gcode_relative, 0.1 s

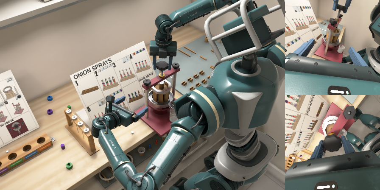R 365 90 281, 3 0 -100, -69 -72 -2, 54. L 327 283 203, 25 -95 -21, -97 -25 0, 109. Base. Camera -399 807 1057, 58 -46 -67, -64 -77 -3

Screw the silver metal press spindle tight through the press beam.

T1 G91 G1 X0.0 Y0.0 Z0.0 A0.0 B0.0 C0.0 S62.3
